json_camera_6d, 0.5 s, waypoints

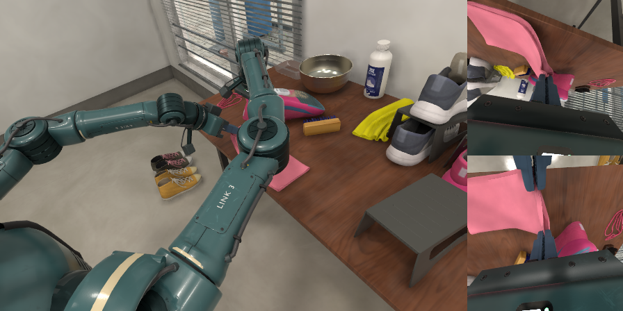R 68 -124 828, 14 60 79, -70 -50 51, 2. L -2 -76 794, 69 15 71, -60 -42 68, 3. Camera 579, -16 -73 -66
{"right": {"position": [0.068, -0.124, 0.828], "rotation": [-0.702, 0.620, -0.350, -0.699, -0.504, 0.508], "gripper": 0.002}, "left": {"position": [-0.002, -0.076, 0.794], "rotation": [-0.404, 0.893, 0.199, -0.601, -0.423, 0.678], "gripper": 0.003}}

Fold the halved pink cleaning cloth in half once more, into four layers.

{"right": {"position": [0.062, -0.168, 0.792], "rotation": [-0.708, 0.612, -0.354, -0.706, -0.598, 0.379], "gripper": 0.000}, "left": {"position": [-0.010, -0.122, 0.761], "rotation": [-0.390, 0.890, 0.238, -0.603, -0.441, 0.665], "gripper": 0.000}}
